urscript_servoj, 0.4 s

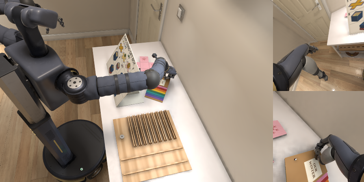R joints 96 40 -124 72 65 -44 73, 694 -341 54, 1 0 -100, 93 -37 1, 16, tips 12 30 123, 23 61 125, 7 61 125, -10 43 56, -22 42 51. L joints 61 124 -41 142 101 -58 30, 314 375 282, 0 0 -100, -100 0 0, 96, tips 15 12 123, 21 -106 124, 4 -106 125, -13 -107 122, -28 -104 102. Torso joints 661. Base. Camera -168 -729 1002, 50 38 -78, 66 -75 6
servoj([1.6810, 0.7008, -2.1649, 1.2527, 1.1295, -0.7681, 1.2822]) # right
rq_move(213) # right
set_thumb([0.012, 0.030, 0.123]) # right
set_index([0.023, 0.061, 0.125]) # right
set_middle([0.007, 0.061, 0.125]) # right
set_ring([-0.010, 0.043, 0.056]) # right
set_little([-0.022, 0.042, 0.051]) # right
servoj([1.0616, 2.1663, -0.7164, 2.4817, 1.7622, -1.0200, 0.5261]) # left
rq_move(0) # left
set_thumb([0.015, 0.012, 0.123]) # left
set_index([0.021, -0.106, 0.124]) # left
set_middle([0.004, -0.106, 0.125]) # left
set_ring([-0.013, -0.107, 0.122]) # left
set_little([-0.028, -0.104, 0.102]) # left
set_torso([0.661])
set_base([0.000, 0.000, 0.0000])

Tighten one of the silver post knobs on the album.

servoj([1.6564, 0.6867, -2.1700, 1.2303, 1.1246, -0.7568, 1.2923]) # right
rq_move(252) # right
set_thumb([0.019, 0.065, 0.108]) # right
set_index([0.021, 0.043, 0.117]) # right
set_middle([0.005, 0.044, 0.116]) # right
set_ring([-0.011, 0.043, 0.056]) # right
set_little([-0.021, 0.042, 0.051]) # right
servoj([1.0494, 2.1555, -0.7139, 2.4811, 1.7479, -1.0186, 0.5387]) # left
set_torso([0.663])
set_base([0.000, 0.000, 0.0005])
